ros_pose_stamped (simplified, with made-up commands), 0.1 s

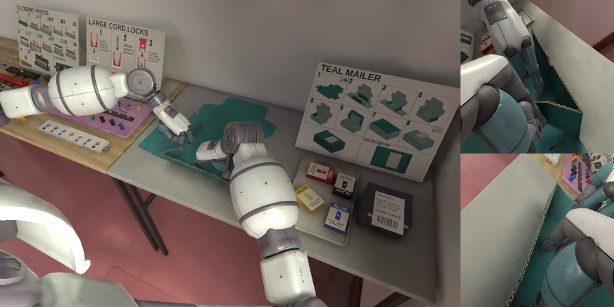R 600 -103 820, 17 -2 -98, 6 100 -1, 77, tips 22 -8 153, 22 124 154, 8 54 93. L 623 46 852, -1 0 -100, 5 100 0, 0, tips 30 -54 100, 26 -60 154, 8 -55 93. Base. Camera 109 -414 1548, 59 30 -74, 42 -90 -3
right_pose: {position: {x: 0.6002, y: -0.1033, z: 0.8200}, orientation: {x: 0.030, y: 0.996, z: -0.009, w: 0.087}}
right_gripper: {position: 0.0769}
right_thumb: {thumb_x: 0.0217, thumb_y: -0.0080, thumb_z: 0.1532}
right_index: {index_x: 0.0215, index_y: 0.1244, index_z: 0.1544}
right_middle: {middle_x: 0.0084, middle_y: 0.0544, middle_z: 0.0931}
left_pose: {position: {x: 0.6232, y: 0.0458, z: 0.8520}, orientation: {x: -0.023, y: -1.000, z: 0.001, w: 0.003}}
left_gripper: {position: 0.0000}
left_thumb: {thumb_x: 0.0298, thumb_y: -0.0543, thumb_z: 0.0999}
left_index: {index_x: 0.0257, index_y: -0.0603, index_z: 0.1538}
left_middle: {middle_x: 0.0081, middle_y: -0.0546, middle_z: 0.0931}
base: {forward: 0.0000, left: 0.0000, turn_left: 0.000}

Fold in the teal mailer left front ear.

right_pose: {position: {x: 0.5987, y: -0.1030, z: 0.8107}, orientation: {x: 0.024, y: 0.996, z: -0.029, w: 0.083}}
right_gripper: {position: 0.0757}
right_thumb: {thumb_x: 0.0216, thumb_y: -0.0077, thumb_z: 0.1533}
right_index: {index_x: 0.0261, index_y: 0.1233, index_z: 0.1554}
right_middle: {middle_x: 0.0084, middle_y: 0.0544, middle_z: 0.0932}
left_pose: {position: {x: 0.6140, y: 0.0340, z: 0.8514}, orientation: {x: -0.023, y: -1.000, z: 0.002, w: 0.003}}
left_thumb: {thumb_x: 0.0302, thumb_y: -0.0549, thumb_z: 0.1003}
left_index: {index_x: 0.0250, index_y: -0.0613, index_z: 0.1544}
left_middle: {middle_x: 0.0080, middle_y: -0.0541, middle_z: 0.0934}
base: {forward: 0.0000, left: -0.0001, turn_left: 0.000}
